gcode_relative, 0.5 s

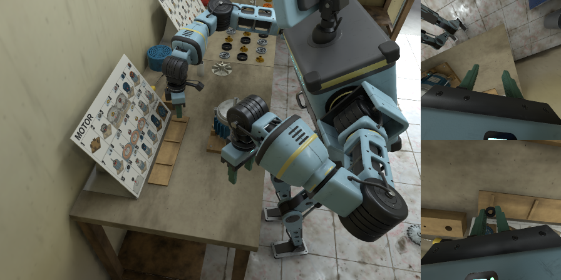R 559 -84 57, 0 0 -100, -8 100 0, 21. L 394 347 230, 0 0 -100, 77 64 0, 52. Base. Camera 521 858 927, -6 -67 -74, -100 8 1

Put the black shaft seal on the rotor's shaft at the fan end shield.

T1 G91 G1 X-63.8 Y0.3 Z102.9 A0.3 B0.3 C0.0 S16.1
